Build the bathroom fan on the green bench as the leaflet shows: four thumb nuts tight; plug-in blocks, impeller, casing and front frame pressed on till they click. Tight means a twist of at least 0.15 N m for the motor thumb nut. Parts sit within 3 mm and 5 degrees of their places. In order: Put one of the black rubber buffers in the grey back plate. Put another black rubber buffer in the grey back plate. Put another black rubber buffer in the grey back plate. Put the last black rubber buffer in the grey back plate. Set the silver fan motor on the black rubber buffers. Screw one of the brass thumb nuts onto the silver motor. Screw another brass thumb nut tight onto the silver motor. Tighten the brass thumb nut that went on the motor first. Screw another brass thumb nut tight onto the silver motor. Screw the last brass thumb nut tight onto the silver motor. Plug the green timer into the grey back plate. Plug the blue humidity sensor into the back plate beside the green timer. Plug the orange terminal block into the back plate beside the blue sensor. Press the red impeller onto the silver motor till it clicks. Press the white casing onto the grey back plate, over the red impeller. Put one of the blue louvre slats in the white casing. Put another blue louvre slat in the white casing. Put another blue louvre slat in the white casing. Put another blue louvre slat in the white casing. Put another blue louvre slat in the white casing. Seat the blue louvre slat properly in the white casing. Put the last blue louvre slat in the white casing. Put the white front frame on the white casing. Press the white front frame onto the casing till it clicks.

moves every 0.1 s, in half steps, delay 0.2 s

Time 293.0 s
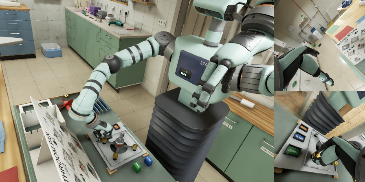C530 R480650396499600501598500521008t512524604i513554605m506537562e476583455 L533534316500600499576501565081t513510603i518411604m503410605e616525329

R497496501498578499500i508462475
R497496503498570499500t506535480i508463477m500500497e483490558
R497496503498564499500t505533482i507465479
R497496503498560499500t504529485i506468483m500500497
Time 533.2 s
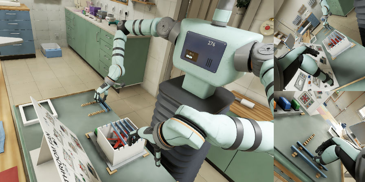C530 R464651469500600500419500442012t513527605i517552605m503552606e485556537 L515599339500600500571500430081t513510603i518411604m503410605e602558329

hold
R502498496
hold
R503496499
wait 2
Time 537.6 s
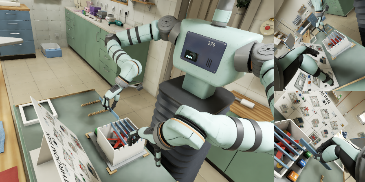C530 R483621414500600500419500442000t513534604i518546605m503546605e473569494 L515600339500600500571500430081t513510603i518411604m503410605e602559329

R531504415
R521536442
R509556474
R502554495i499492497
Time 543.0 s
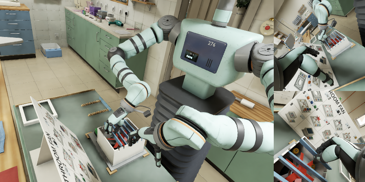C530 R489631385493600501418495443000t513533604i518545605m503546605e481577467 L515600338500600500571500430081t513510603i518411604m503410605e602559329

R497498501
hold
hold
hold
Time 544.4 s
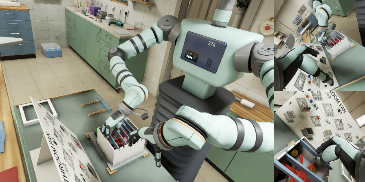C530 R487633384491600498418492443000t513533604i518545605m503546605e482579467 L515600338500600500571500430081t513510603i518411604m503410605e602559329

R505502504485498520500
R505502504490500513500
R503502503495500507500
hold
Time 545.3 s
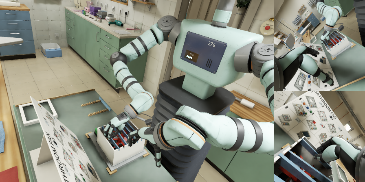C530 R487635384471594484422467447000t513534604i518546605m503547605e485584469 L515600338500600500571500430081t513510603i518411604m503410605e602559329

R501500503
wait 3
Rt501504498i499496498m501498499
R501498503t500501500i500500501m500499500
R501494503t500499500i500501500m500501500
R501488503t500498500i500501500m500502500
R501484503t500498500i500502499m500502499
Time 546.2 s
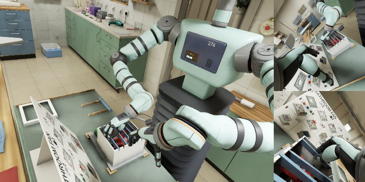C530 R487635385471594484422467447001t513534604i518547606m503547605e485584469 L515600338500600500571500430081t513510603i518411604m503410605e602559329

R501480503t500498500m500502500
R505480504507500494500
R510482507514500489500t500498500i500502500e492484492
R514486517517500486500i500501500
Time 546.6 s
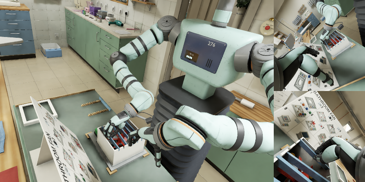C530 R487633385471594484422467446005t513531604i518548605m503550605e484583470 L515600338500600500571500430081t513510603i518411604m503410605e602559329

R519490526517500486500
R523496528517500486500
R524496526518500484500
R517496521518500484500
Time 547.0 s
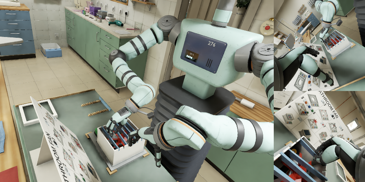C530 R491630388481598495420481443008t512529604i518550605m503550606e483581470 L515600338500600500571500430081t513510603i518411604m503410605e602559329

R510496513515498487500
R506498507510498491500t500499500
hold
hold
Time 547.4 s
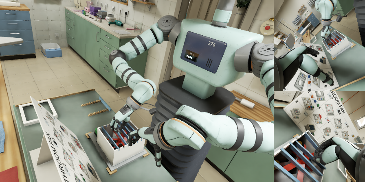C530 R495630393492599507419498441008t512529604i518550605m503550606e483582470 L515599338500600500571500430081t513510603i518411604m503410605e602559329

R501504503
R501510503e499498497
R499514502
R499514502
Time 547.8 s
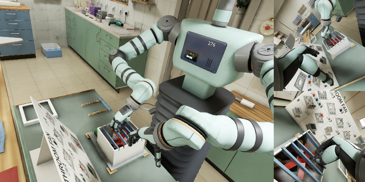C530 R495631393493599509419500441009t512528604i518550605m503550606e483582470 L515600338500600500571500430081t513510603i518411604m503410605e602559329

R501514503
R501510503
R501504503
R501502503
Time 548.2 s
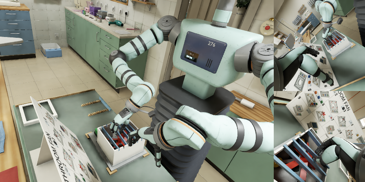C530 R495635393493599509419500441009t512528604i518550605m503550606e483582470 L515600338500600500571500430081t513510603i518411604m503410605e602559329

Rt500499501
hold
hold
hold
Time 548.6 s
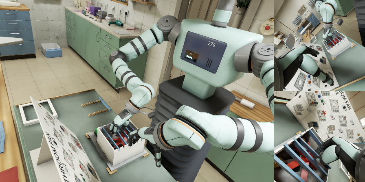C530 R495636393493599509419500441008t512530604i518550605m503550606e484582470 L515600338500600500571500430081t513510603i518411604m503410605e602559329

Rt500502500i500497500m500496500
Rt500505500i500495500m500494500
Ri500495500m500494500
Rt500505500i500495500m500494499
Rt501503499i500498499m501498499
Rt501508497i499496498m501497498
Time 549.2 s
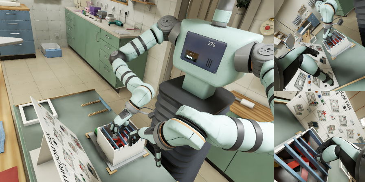C530 R495636393493599509419500441002t512532605i518546606m503546606e484582470 L515600338500600500571500430081t513510603i518411604m503410605e602559329

Rt501512495i499494497m501496497
hold
hold
Rt501510496
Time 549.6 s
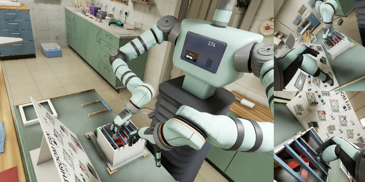C530 R495636393493599509419500441000t513533605i518545605m504546606e484582470 L515600338500600500571500430081t513510603i518411604m503410605e602559329

hold
hold
R501494503498502499500
R500492504495502498500
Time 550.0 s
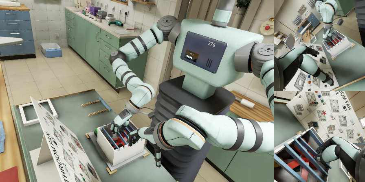C530 R495636393493599509419500441000t513533604i518545605m504546605e484582470 L515600338500600500571500430081t513510603i518411604m503410605e602559329

R498490505492500494500
R497486507489500491500
R499482506488500493500
R500480504492500494500
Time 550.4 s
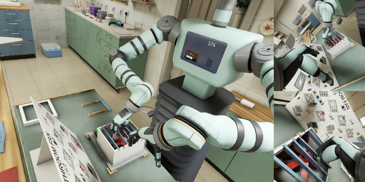C530 R495635393495600507419500442000t513533604i518545605m504546605e483582472 L515600338500600500571500430081t513510603i518411604m503410605e602559329

R502482501
R503484499
R503490497
R506496496
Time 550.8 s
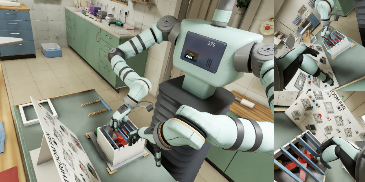C530 R494632393500600500419500442000t513533604i518545605m504546605e481581475 L515599339500600500571500430081t513510603i518411604m503410605e602559329

R505498498
R502500501
hold
hold
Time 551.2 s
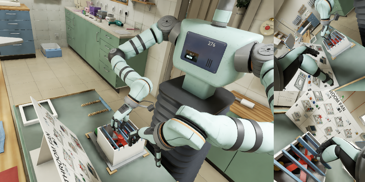C530 R495631392500600500419500442000t513533604i518545605m504546605e482581474 L515600338500600500571500430081t513510603i518411604m503410605e602559329

hold
R502496501497500503500
R504496502495500507500
R504498502494500508500
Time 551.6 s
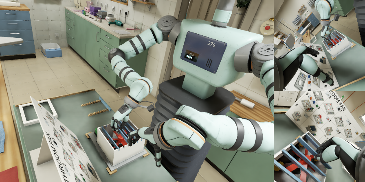C530 R495631392500600500419500442000t513533604i518545605m504546605e482581474 L515600338500600500571500430081t513510603i518411604m503410605e602559329

R502498501494500508500
R501498503e498496499
hold
hold
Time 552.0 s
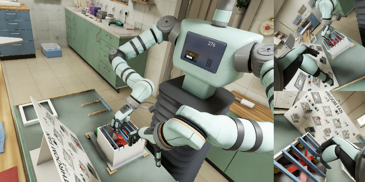C530 R495631392495600496419493442000t513533604i518545605m504546605e482582474 L515599338500600500571500430081t513510603i518411604m503410605e602559329

hold
hold
R501498503
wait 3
R502498501498500499500
hold
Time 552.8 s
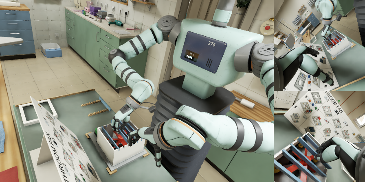C530 R495631392494600496419493442000t513533604i518545605m504546605e482582474 L515600338500600500571500430081t513510603i518411604m503410605e602559329

R501500503497500501500
R501504503
R501506503
R501508503
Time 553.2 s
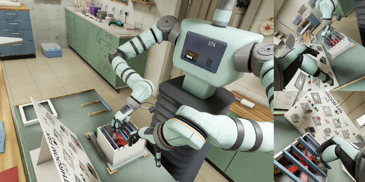C530 R495631392494600494419492442000t513533604i518545605m504546605e482582474 L515600338500600500571500430081t513510603i518411604m503410605e602559329

R502508501
R502508501
R501508503
R501506503
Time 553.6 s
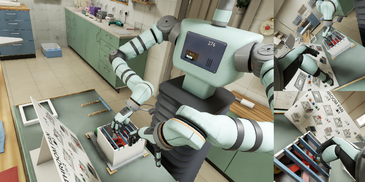C530 R495634392494600494419492442000t513533604i518545605m504546605e483583475 L515600338500600500571500430081t513510603i518411604m503410605e602559329

R501502503
hold
hold
Rt501507498i500496498m500497499
R501496503t500502500i500499500m500499500
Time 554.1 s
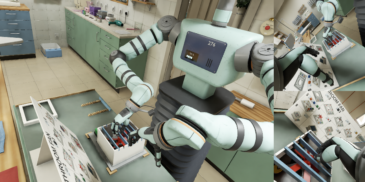C530 R495635392494600494419492442000t513533604i518545605m504546605e483584475 L515599338500600500571500430081t513510603i518411604m503410605e602559329

R501492503t500499500i500501500m500501500
R502488501t500499500i500501500m500501500
R502484501t500498500i500502500m500502500
R501478503t500498500i500502500m500503500
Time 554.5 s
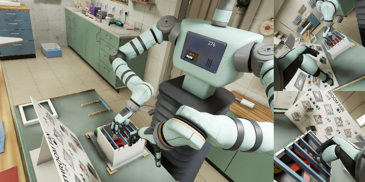C530 R495635392494600494419492442002t512532605i518546605m504547606e483583475 L515600338500600500571500430081t513510603i518411604m503410605e602559329

R500468504i500502500
R498460510i500502500e488482503
R489464535503500499500t500499500e479478528
R482476562e476480555
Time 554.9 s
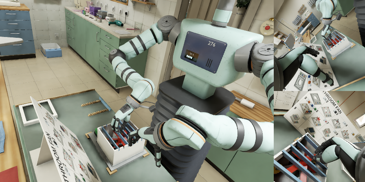C530 R495631392494600494419492442006t512530605i518548605m504549606e482582475 L515600338500600500571500430081t513510603i518411604m503410605e602559329

R475500583501500498500e479482578
R470520594502500496500e484482591
R469526596e489478594
R471526596503500499500e495474592
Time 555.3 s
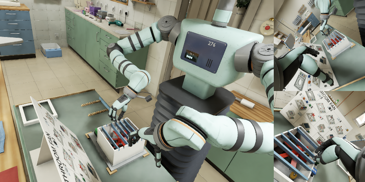C530 R492627403495600495419493442008t512529605i518550605m504550606e478578486 L515600338500600500571500430081t513510603i518411604m503410605e602559329

R472528595e500468590
R471528592503500497500
R470526594
R472528595503500499500
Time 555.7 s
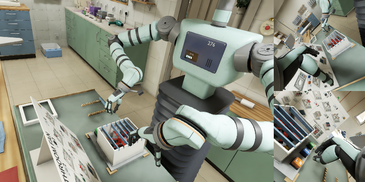C530 R484634427497600496419495441008t512529605i518550605m504550606e476573507 L515599339500600500571500430081t513510603i518411604m503410605e602559329

R472528595503500499500
R470526594e515452561
R470526594501500498500
R471526590503500497500
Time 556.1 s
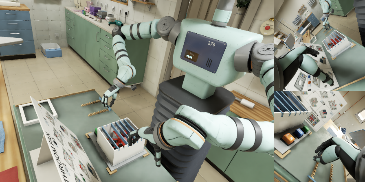C530 R477640448498600498419497441008t512529605i518550605m504550606e479564525 L515599339500600500571500430081t513510603i518411604m503410605e602559329

R475524583
R479520572
R487518549
R492518527
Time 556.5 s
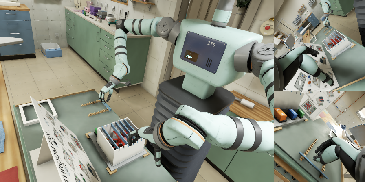C530 R471646467499600499419499441008t512529605i518550605m504550606e484554536 L515599339500600500571500430081t513510603i518411604m503410605e602559329

R497514512
R501506503
hold
R502498501
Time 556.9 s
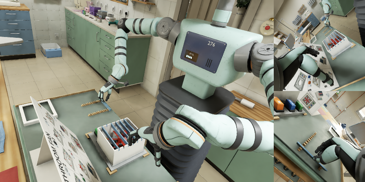C530 R469650472500600499419499441008t512529605i518550605m504550606e486554538 L515599339500600500571500430081t513510603i518411604m503410605e602559329

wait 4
R503498499
R505498498
hold
R503496499
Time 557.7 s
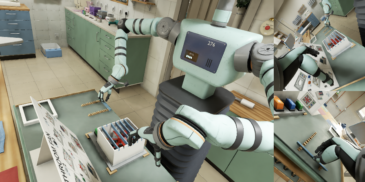C530 R469651472499600499419499441008t512529605i518550605m504550606e486554538 L515599339500600500571500430081t513510603i518411604m503410605e602559329

hold
hold
R503498503501502498500t500498500i500502500m500502500
R507500505
R505508502
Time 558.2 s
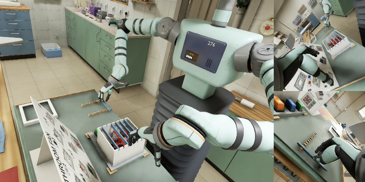C530 R469651472500600500419499441008t512529605i518550605m504550606e486554538 L515599339500600500571500430081t513510603i518411604m503410605e602559329

R504518502
R502516501
R502508501
hold
